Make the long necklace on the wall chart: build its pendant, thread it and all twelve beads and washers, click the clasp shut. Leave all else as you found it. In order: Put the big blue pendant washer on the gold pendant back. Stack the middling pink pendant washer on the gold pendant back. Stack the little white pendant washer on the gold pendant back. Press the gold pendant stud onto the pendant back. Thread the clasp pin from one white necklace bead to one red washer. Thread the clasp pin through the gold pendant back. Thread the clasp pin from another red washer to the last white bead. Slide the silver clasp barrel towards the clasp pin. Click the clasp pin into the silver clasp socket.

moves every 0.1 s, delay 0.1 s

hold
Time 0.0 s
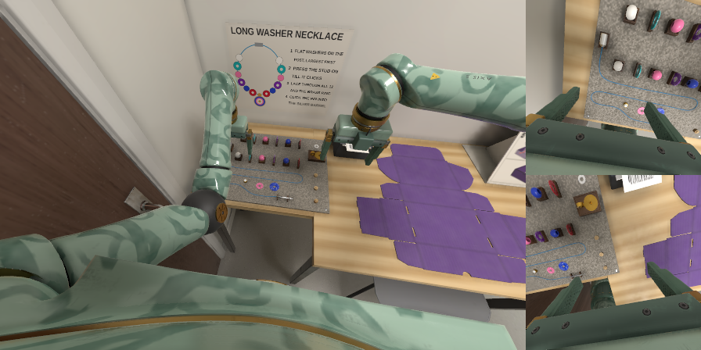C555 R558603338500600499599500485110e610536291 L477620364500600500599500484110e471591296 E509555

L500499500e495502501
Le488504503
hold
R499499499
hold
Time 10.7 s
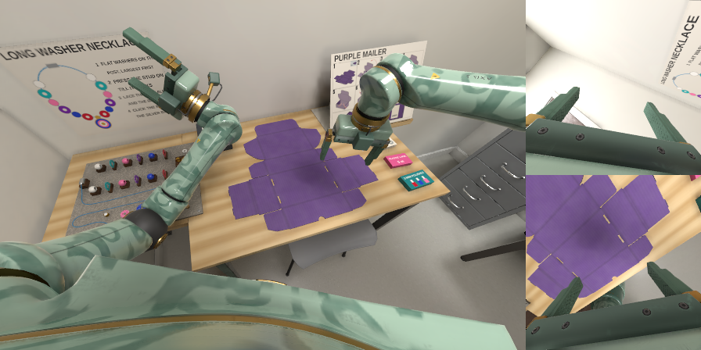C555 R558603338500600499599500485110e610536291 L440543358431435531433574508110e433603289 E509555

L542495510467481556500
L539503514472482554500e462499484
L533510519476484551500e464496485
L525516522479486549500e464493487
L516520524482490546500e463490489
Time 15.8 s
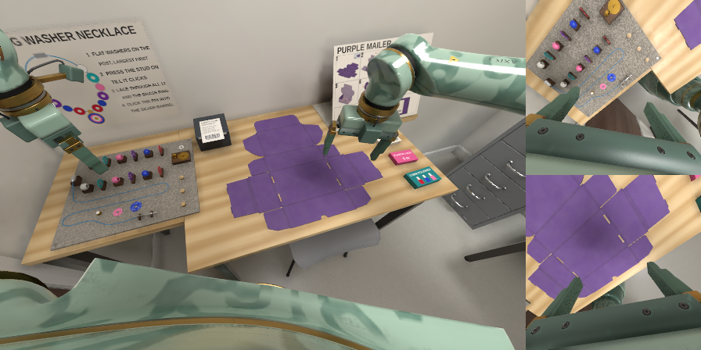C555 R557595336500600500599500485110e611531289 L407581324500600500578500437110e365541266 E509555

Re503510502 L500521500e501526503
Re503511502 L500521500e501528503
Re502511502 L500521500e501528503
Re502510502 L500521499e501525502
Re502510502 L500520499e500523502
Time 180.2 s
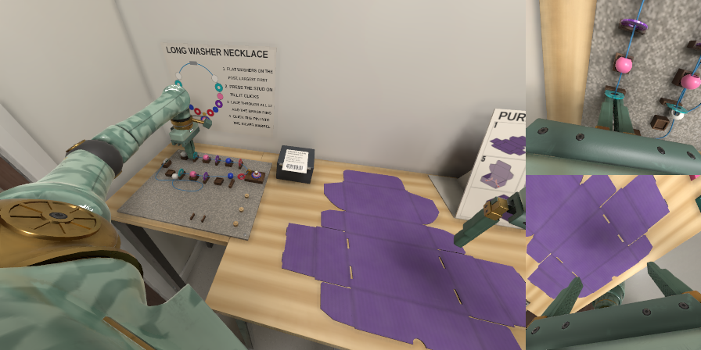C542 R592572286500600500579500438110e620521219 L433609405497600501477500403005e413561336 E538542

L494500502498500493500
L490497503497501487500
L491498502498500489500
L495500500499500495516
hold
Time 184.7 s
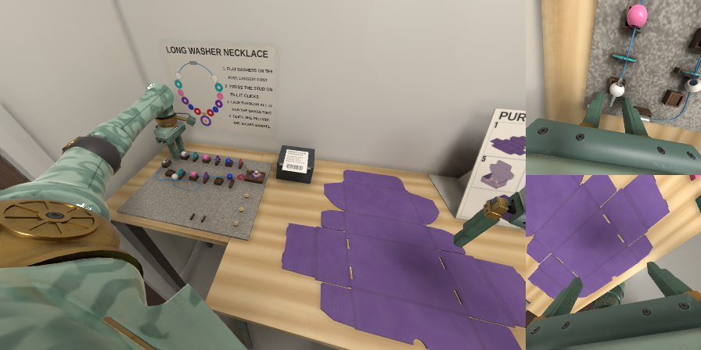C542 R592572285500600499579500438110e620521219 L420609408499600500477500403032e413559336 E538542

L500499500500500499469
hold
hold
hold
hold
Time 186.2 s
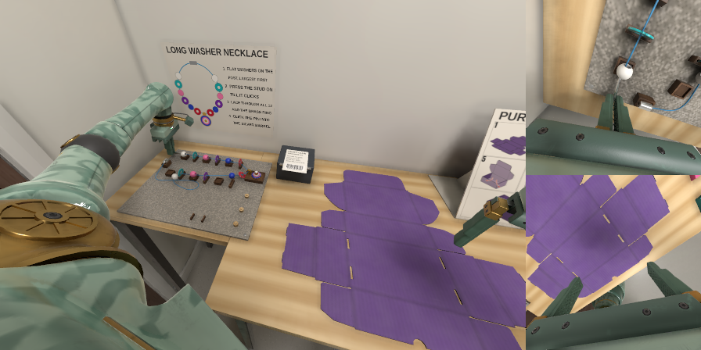C542 R592572285500600499579500438110e620521219 L411608409488599500501500400004e412557337 E538542

L497500496501465498500
L499500498501465497500
L501501499501465497500
L503501501502466496500
L504502502504466497500
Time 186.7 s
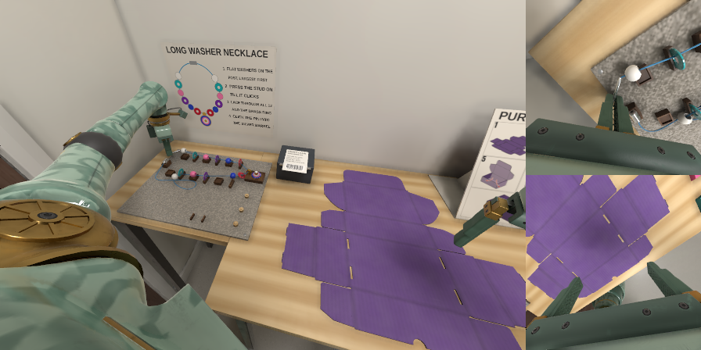C542 R592572285500600499579500438110e620521219 L411609408494600496561500421004e414557338 E538542

L505502504505465497500
L506502504504466497500
L506504505503470497500
L505506505503476498500
L503505503502487499500
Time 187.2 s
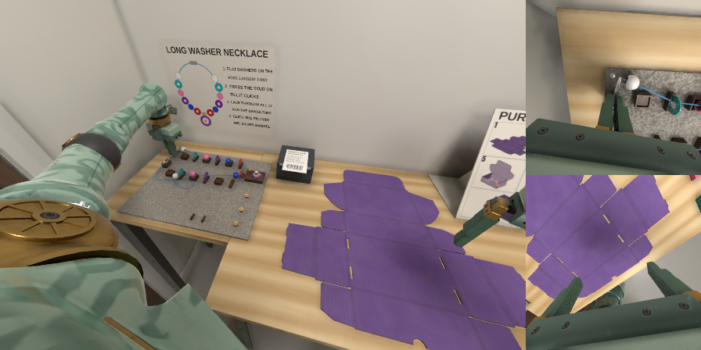C542 R592572285500600499579500438110e620521219 L414611410500600501595500470004e413558337 E538542

L501501501501495500516
L500499499500499500500
L500499499
hold
hold
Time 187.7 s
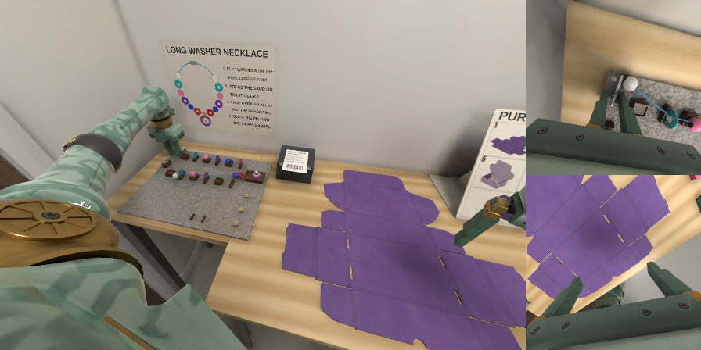C542 R592572285500600499579500438110e620521219 L415612411500600502597500477020e413558337 E538542

hold
hold
hold
hold
hold
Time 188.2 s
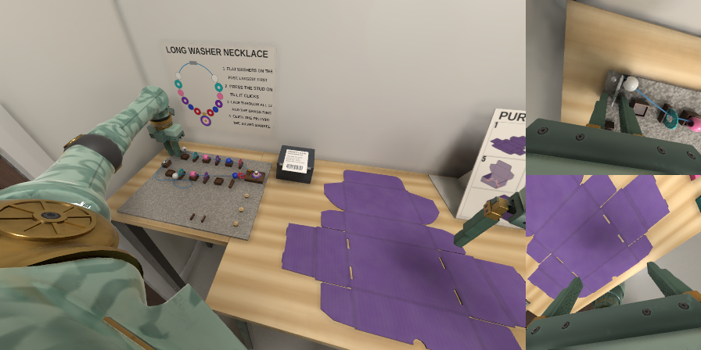C542 R592572285500600499579500438110e620521219 L415612411500600502597500477020e413558337 E538542

hold
hold
hold
hold
hold
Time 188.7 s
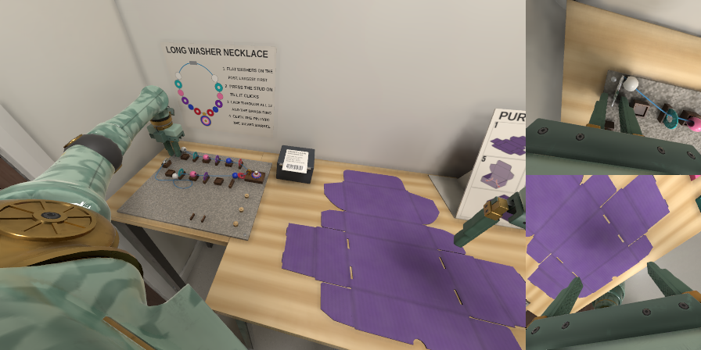C542 R592572285500600499579500438110e620521219 L415612411500600502597500477020e413558337 E538542

hold
hold
hold
hold
hold
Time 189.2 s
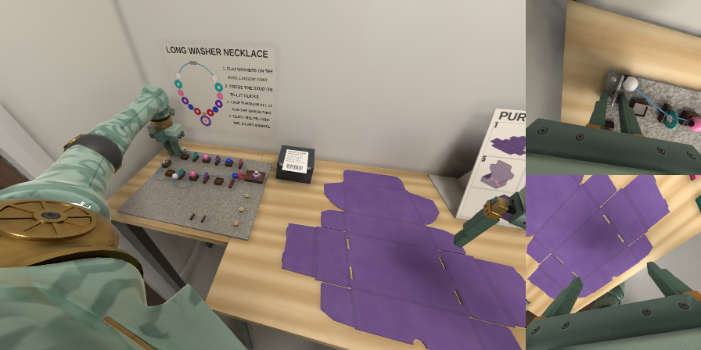C542 R592572285500600499579500438110e620521219 L415612411500600502597500477020e413558337 E538542

hold
hold
hold
hold
hold
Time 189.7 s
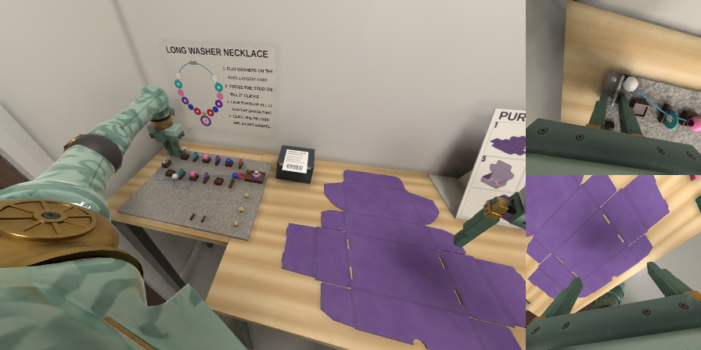C542 R592572285500600499579500438110e620521219 L415612411500600502597500477020e413558337 E538542

hold
hold
hold
hold
hold
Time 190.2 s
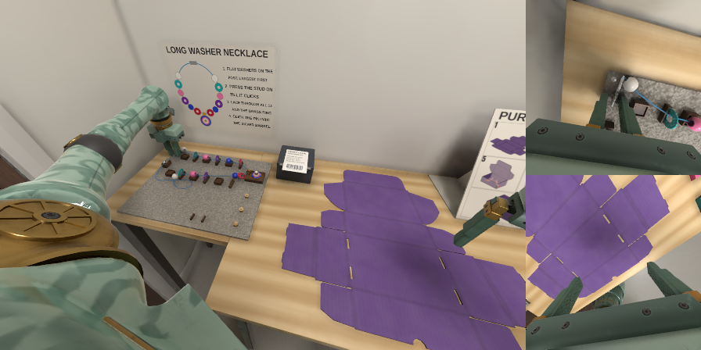C542 R592572285500600499579500438110e620521219 L415612411500600502597500477020e413558337 E538542

hold
hold
hold
hold
hold
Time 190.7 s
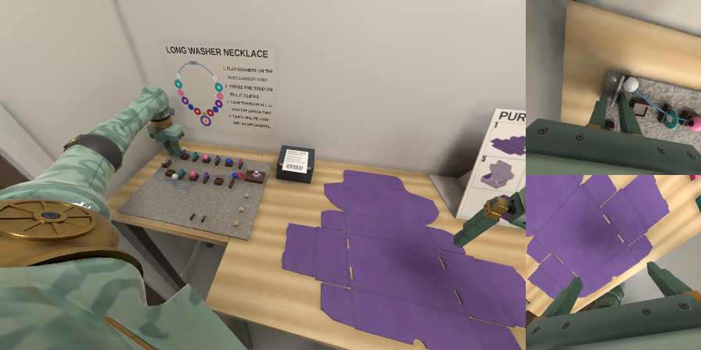C542 R592572285500600499579500438110e620521219 L415612411500600502597500477020e413558337 E538542

hold
hold
hold
hold
hold
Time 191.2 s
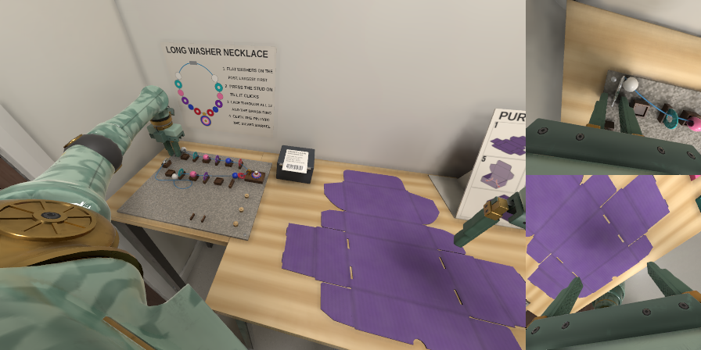C542 R592572285500600499579500438110e620521219 L415612411500600502597500477020e413558337 E538542

hold
hold
hold
hold
hold
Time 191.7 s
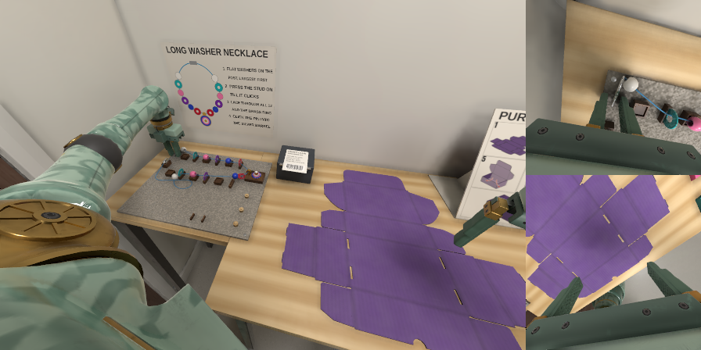C542 R592572285500600499579500438110e620521219 L415612411500600502597500477020e413558337 E538542

hold
hold
hold
hold
hold
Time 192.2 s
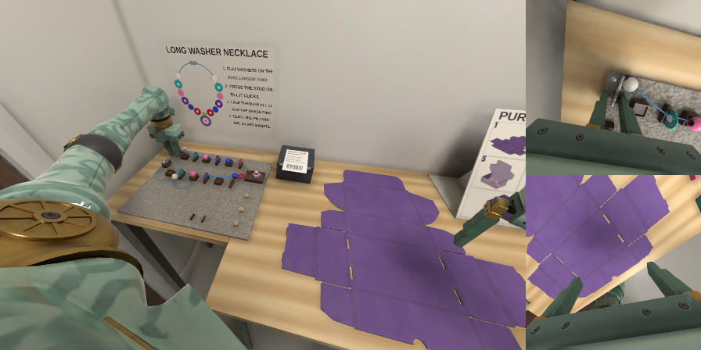C542 R592572285500600499579500438110e620521219 L415612411500600502597500477020e413558337 E538542

hold
hold
hold
hold
hold
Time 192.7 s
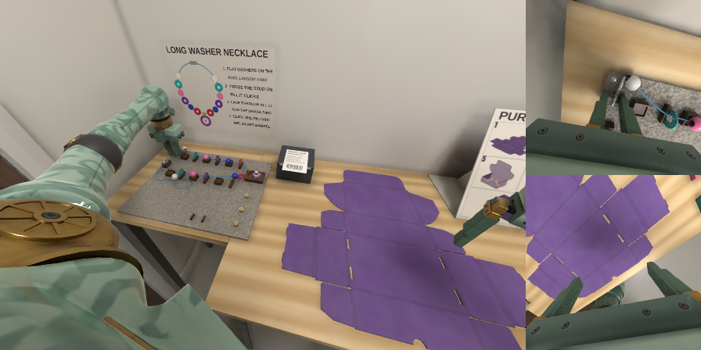C542 R592572285500600499579500438110e620521219 L415612411500600502597500477020e413558337 E538542

hold
hold
hold
hold
hold
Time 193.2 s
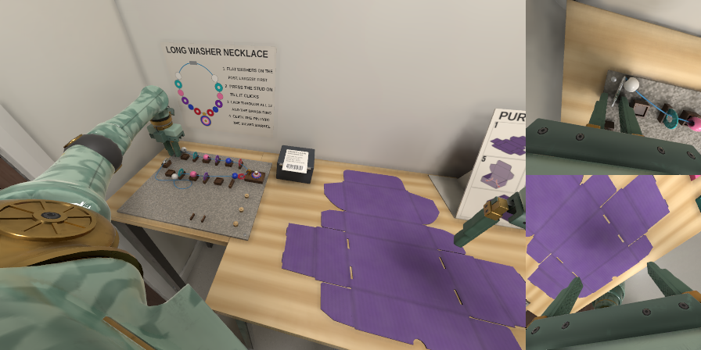C542 R592572285500600499579500438110e620521219 L415612411500600502597500477020e413558337 E538542

L499488496
L497478490500500500505
L494481476499500500500
L493491464498500500500
L494502467
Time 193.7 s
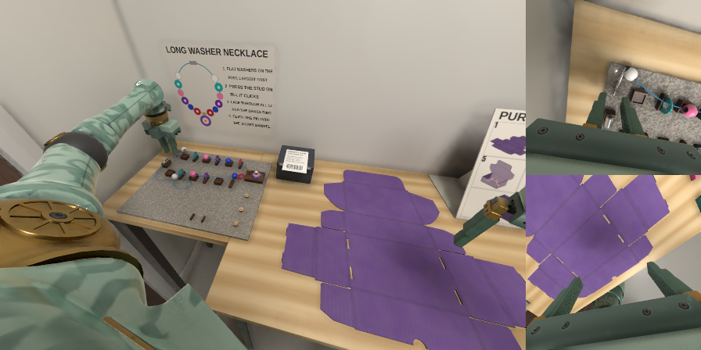C542 R592572285500600499579500438110e620521219 L413606404500600502597501477025e401551329 E538542

L497509477498500499500
L500508489498500499500
L500503496
hold
hold
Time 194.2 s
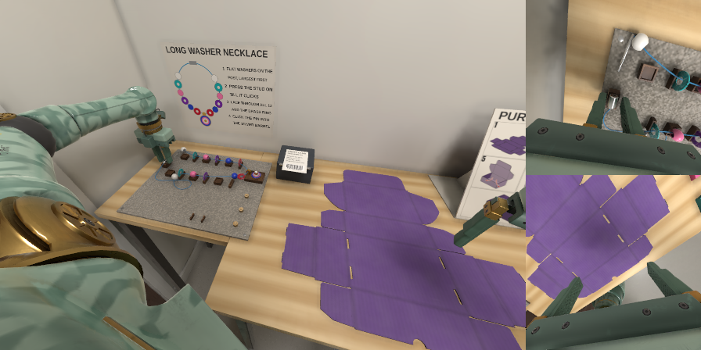C542 R592572285500600499579500438110e620521219 L411608396500600500597500478025e396542326 E538542

L500499499
L500499500500500500483
hold
hold
L500500499
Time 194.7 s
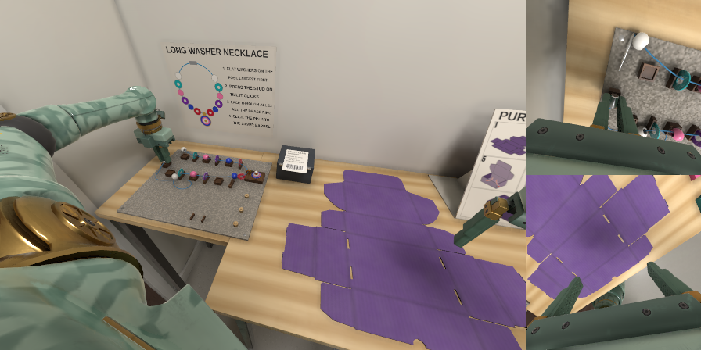C542 R592572285500600499579500438110e620521219 L411608396500600500597500478013e396542326 E538542

hold
hold
hold
L501495505
L502492512
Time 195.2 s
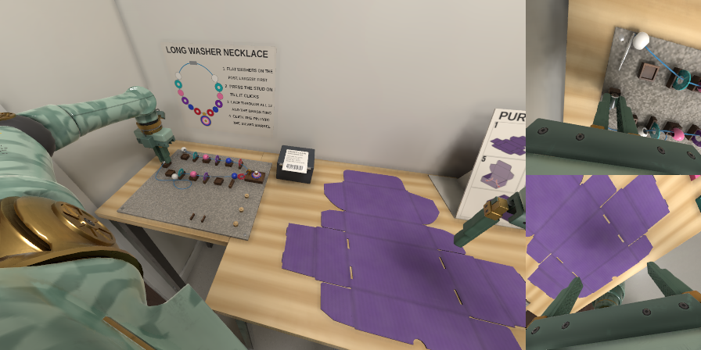C542 R592572285500600499579500438110e620521219 L411608396500600500597500478013e396542326 E538542

L504493522
L506498528502500500504
L506506519
L503510507
L500511498
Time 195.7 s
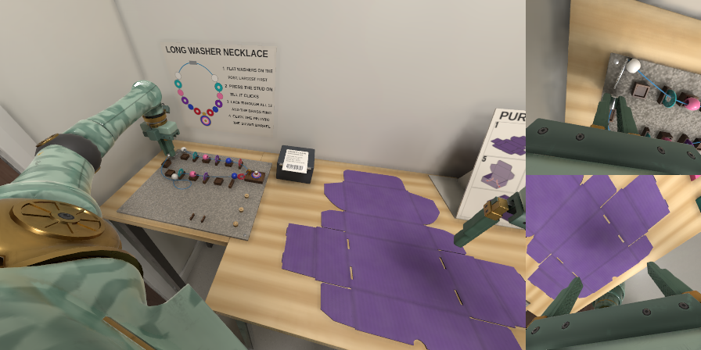C542 R592572285500600499579500438110e620521219 L414608405500600499597500477013e407556333 E538542

L499510494
L499505496
L500501498500500499510
L500500499499500499506
hold
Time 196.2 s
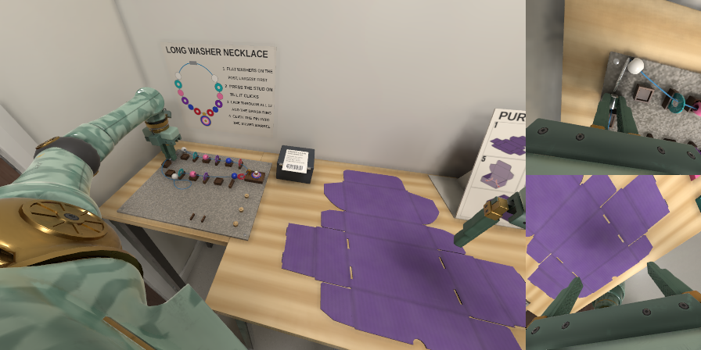C542 R592572285500600499579500438110e620521219 L413611404500600500597500477015e405556332 E538542

hold
hold
hold
hold
hold
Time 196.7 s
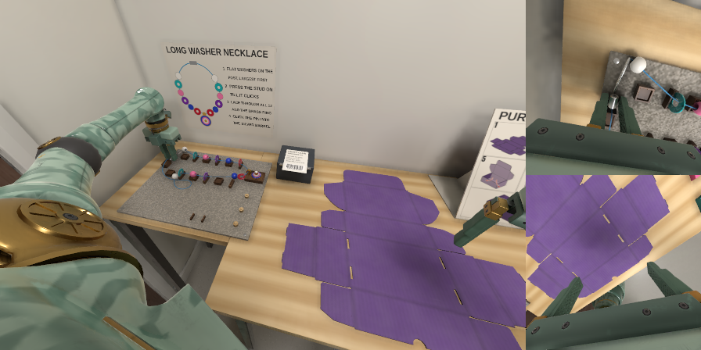C542 R592572285500600499579500438110e620521219 L413611404500600499597500477019e405557332 E538542

hold
hold
hold
hold
hold
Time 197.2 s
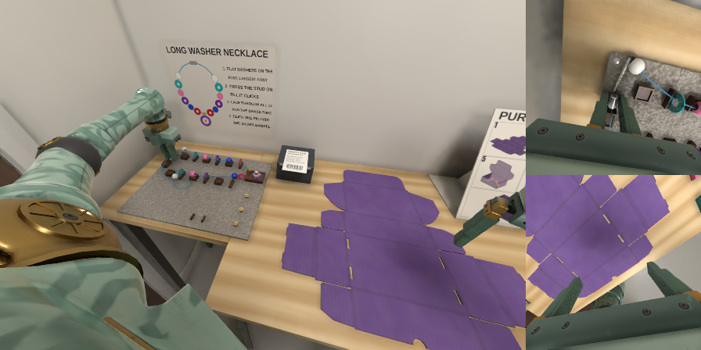C542 R592572285500600499579500438110e620521219 L414611404500600499597500477019e405557332 E538542

hold
hold
hold
hold
hold
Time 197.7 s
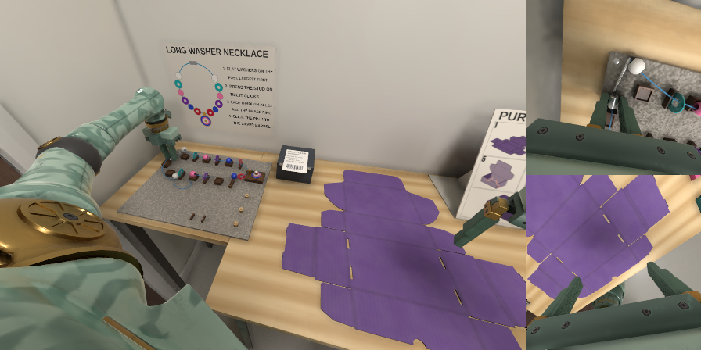C542 R592572285500600499579500438110e620521219 L414611404500600499597500477019e405557332 E538542

hold
hold
hold
hold
hold
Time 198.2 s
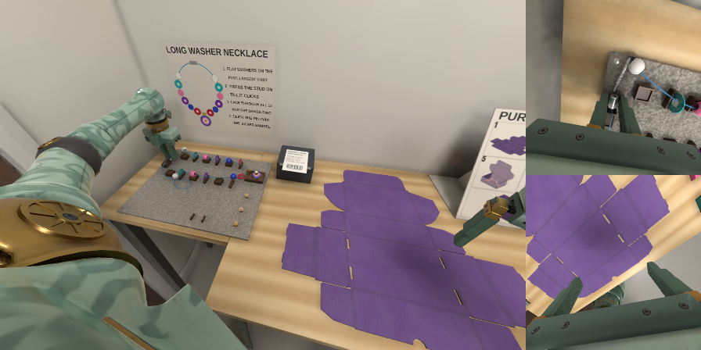C542 R592572285500600499579500438110e620521219 L414611404500600499597500477019e405557332 E538542

hold
hold
hold
hold
hold
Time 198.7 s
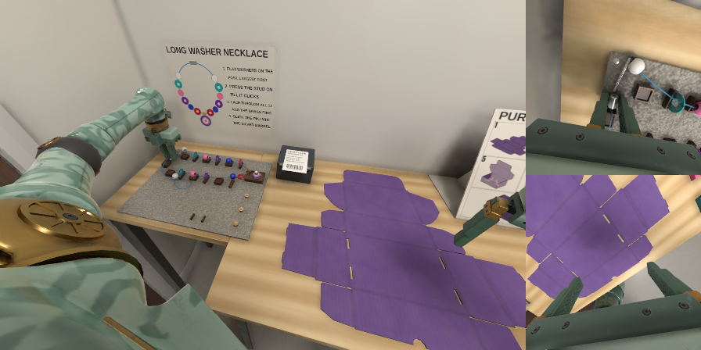C542 R592572285500600499579500438110e620521219 L414611404500600499597500477019e405557332 E538542

hold
hold
hold
hold
hold
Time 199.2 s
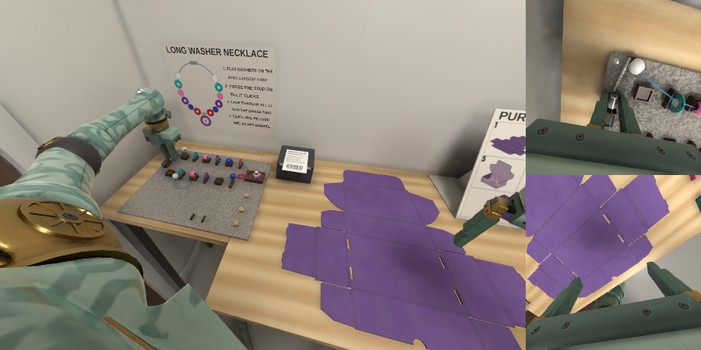C542 R592572285500600499579500438110e620521219 L414611404500600499597500477019e405557332 E538542

hold
hold
hold
hold
hold
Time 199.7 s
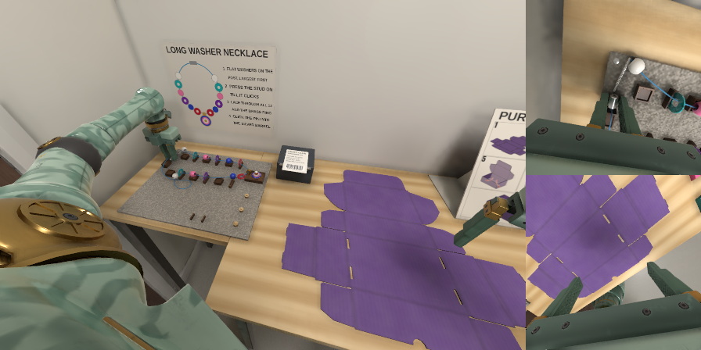C542 R592572285500600499579500438110e620521219 L414611404500600499597500477019e405557332 E538542

hold
hold
hold
hold
hold
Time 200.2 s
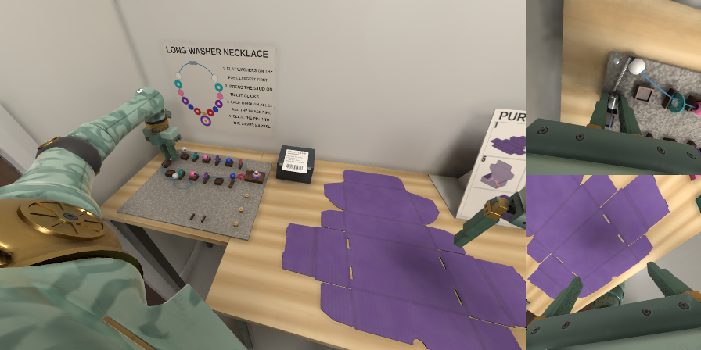C542 R592572285500600499579500438110e620521219 L414611404500600499597500477019e405557332 E538542

hold
hold
hold
hold
hold
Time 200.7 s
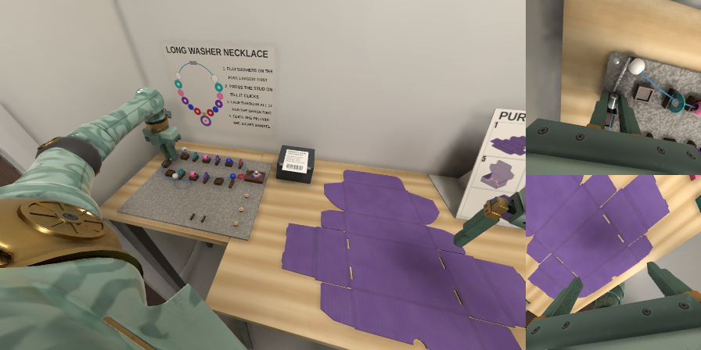C542 R592572285500600499579500438110e620521219 L414611404500600499597500477019e405557332 E538542

hold
hold
hold
L503500512506503499500
L507500524511505498495
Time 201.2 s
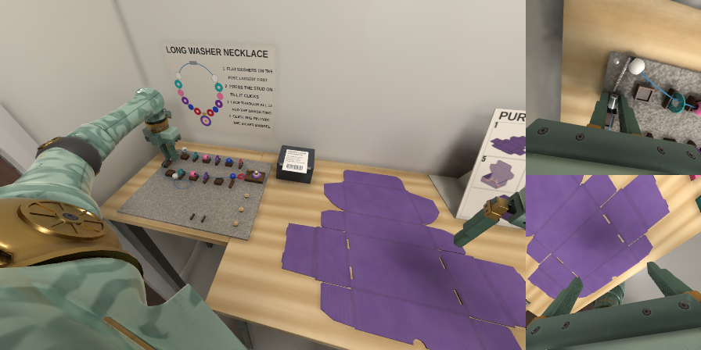C542 R592572285500600499579500438110e620521219 L414611404500600500597500477019e406557332 E538542

L507500525508504498500
L505501518
L503501510
hold
hold
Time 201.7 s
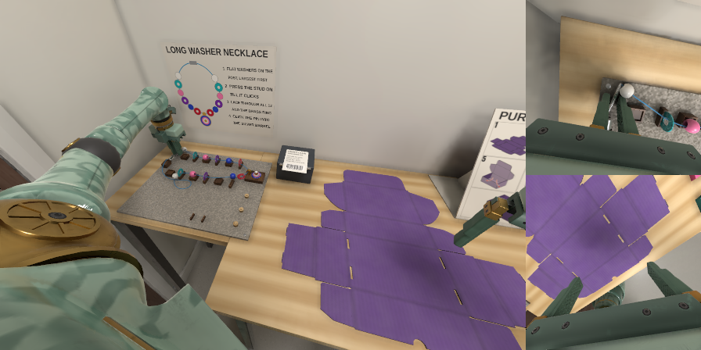C542 R592572285500600499579500438110e620521219 L416612414503600509596500472014e413559336 E538542

hold
hold
hold
L500500499501500500486
hold
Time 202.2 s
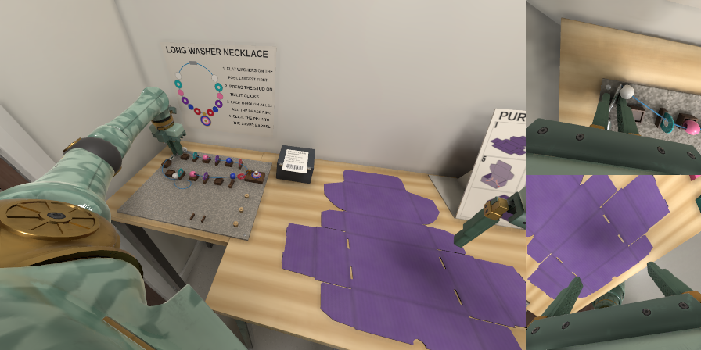C542 R592572285500600499579500438110e620521219 L416612414503600510596500472013e412560336 E538542

L499499500500500500500
hold
hold
L500500499
hold
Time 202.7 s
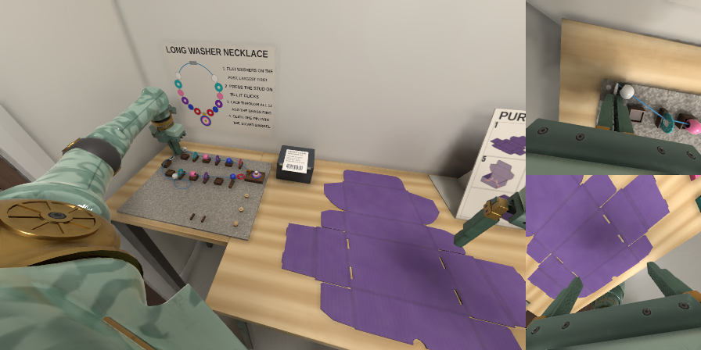C542 R592572285500600499579500438110e620521219 L416612414503599510596500472004e412559336 E538542

hold
hold
L499497500500497500500
L499495500500495500500
L499496500500496500500
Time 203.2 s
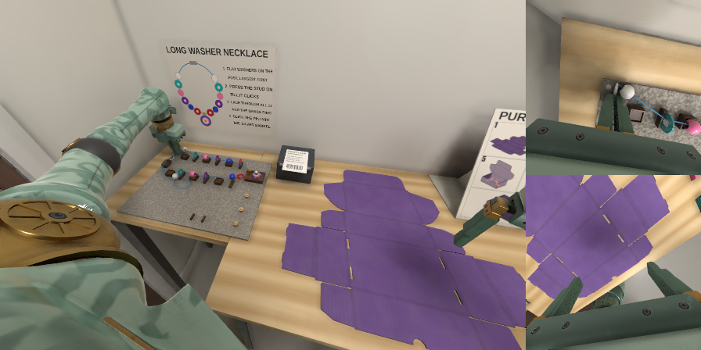C542 R592572285500600499579500438110e620521219 L416611414502599510597500475004e412559336 E538542

hold
hold
hold
hold
hold
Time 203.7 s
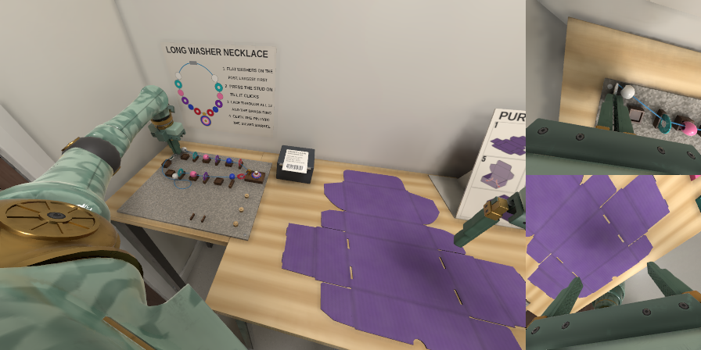C542 R592572285500600499579500438110e620521219 L416611414502599510597500477004e412559336 E538542

L499500496
L498500493
L497499491
L498499491
L498499492
